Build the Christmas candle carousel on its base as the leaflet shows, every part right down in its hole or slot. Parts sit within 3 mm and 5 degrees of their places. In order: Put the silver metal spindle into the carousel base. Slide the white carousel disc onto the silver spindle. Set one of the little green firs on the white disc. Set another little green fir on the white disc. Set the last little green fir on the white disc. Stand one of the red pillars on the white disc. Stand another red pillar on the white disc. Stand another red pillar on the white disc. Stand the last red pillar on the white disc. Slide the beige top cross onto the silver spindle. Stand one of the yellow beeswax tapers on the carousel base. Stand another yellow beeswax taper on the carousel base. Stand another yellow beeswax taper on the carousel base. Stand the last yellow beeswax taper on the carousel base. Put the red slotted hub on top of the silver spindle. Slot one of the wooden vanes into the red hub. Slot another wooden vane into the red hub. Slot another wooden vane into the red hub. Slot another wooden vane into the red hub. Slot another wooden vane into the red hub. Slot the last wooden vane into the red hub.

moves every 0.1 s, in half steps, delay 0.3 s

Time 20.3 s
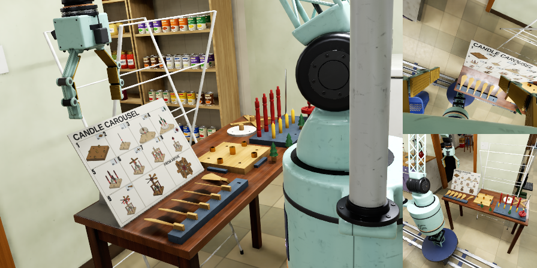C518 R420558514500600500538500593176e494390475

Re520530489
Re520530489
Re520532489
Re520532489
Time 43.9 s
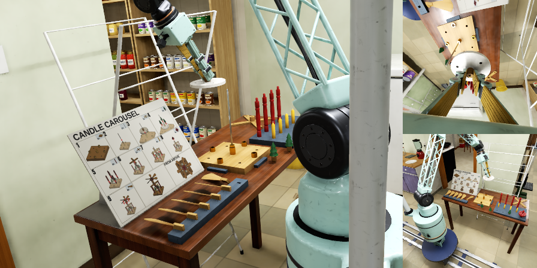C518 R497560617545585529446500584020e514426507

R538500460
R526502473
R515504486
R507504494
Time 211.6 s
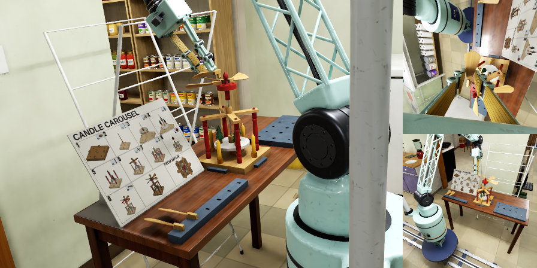C518 R496550586550586487432548555030e512427508

R503520505
hold
hold
hold
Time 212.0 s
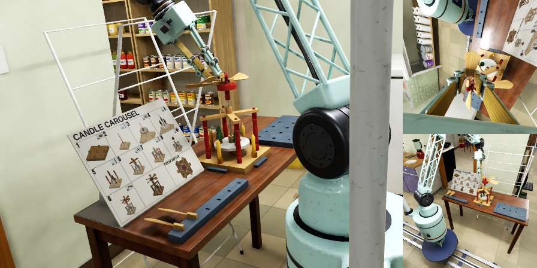C518 R498556592552585493428548550030e511428510

hold
R500504500502500500500
R500508500504498499500
R500510498504498499500
R498510500504498499500
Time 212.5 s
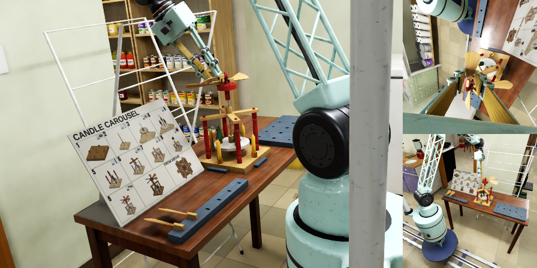C518 R499556592551585493427548550030e512428510

R498510500
R500512500
R500512500
R500512500
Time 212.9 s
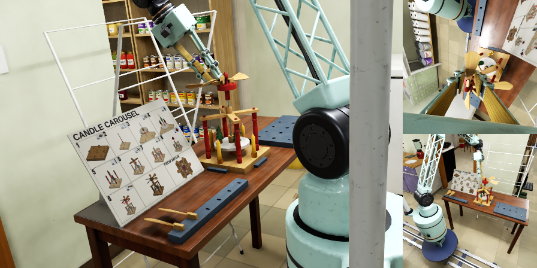C518 R498558592552585496427547550030e511428509

R500512498
R500512500
R500510500
R500508500
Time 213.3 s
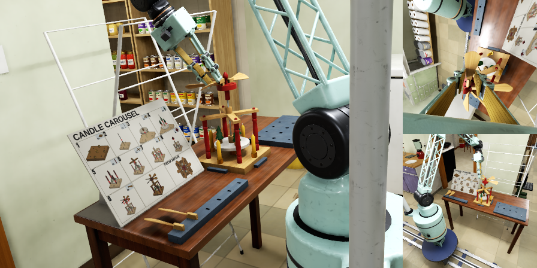C518 R498561592552585496427547550030e510429510

R500506500
R500502500
hold
hold
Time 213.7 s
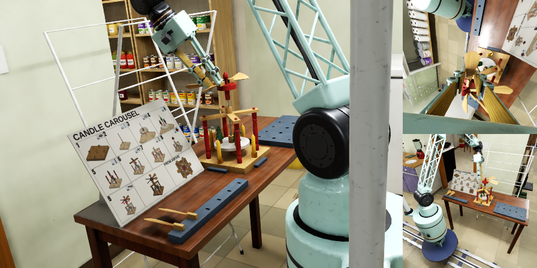C518 R498563592552585496427547550030e510429511

hold
R500500500500500500514
R500500500500500500513
hold
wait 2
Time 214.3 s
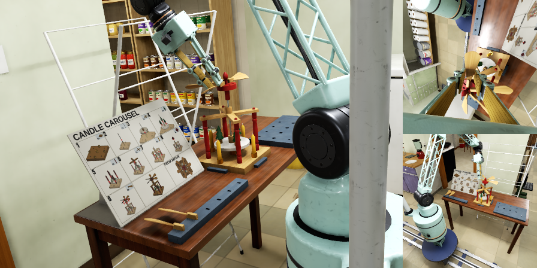C518 R498563592552585496427547550030e510429511

hold
hold
hold
R490484500
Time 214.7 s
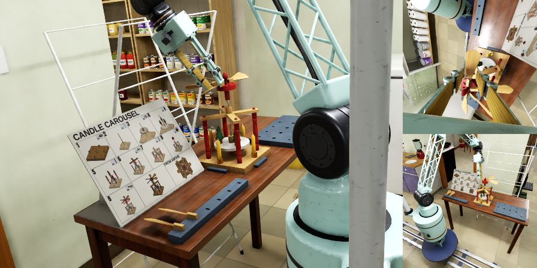C518 R498563591552585496427547550043e510429511

R479470499500504500500
R467462483500510500500
R459464467500518500500
R449472440500528500500
R444486419498534499500
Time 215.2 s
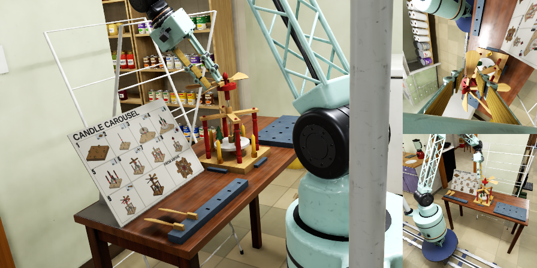C518 R496560591552585496428547551043e510429510

R447506408498538499500
R457522405498540500500
R468540409496542501500
R476550415496542501500
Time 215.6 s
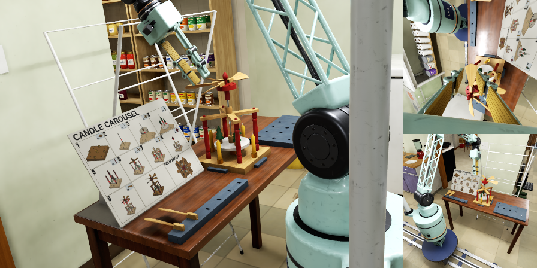C518 R484554577550585486440546566043e506428505

R481560422496542501500
R487562427497542503500
R490566431497542503500
R492566432499542502500
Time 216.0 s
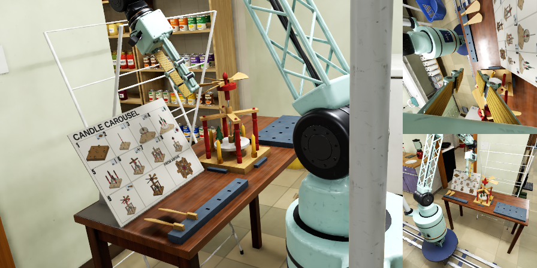C518 R478563558545585473462545581043e503428504

R490570434499542504500
R489570437499542504500
R488570439499542504500
R486572440501542504500
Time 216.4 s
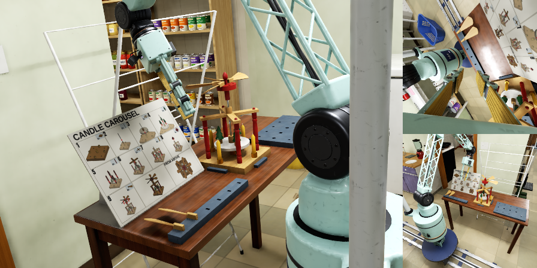C518 R476575545537585463484546588043e503429506

R484576440501542504500
R481580439501542504500
R481582439501542504500
R483584436501542504500
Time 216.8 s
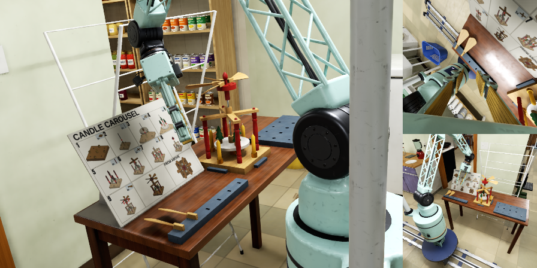C518 R473590531524585454510545589043e502431509

R483588438503540503500
R486588440503536503500
R492578448503528503500
R495566460500520502500
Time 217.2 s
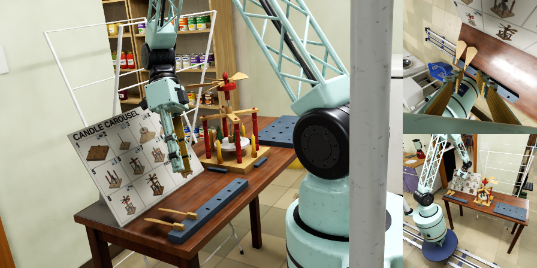C518 R468611516508585448539545580043e496436515

R499548469500510502500
R499536478
R501518487
R500506498502502501500
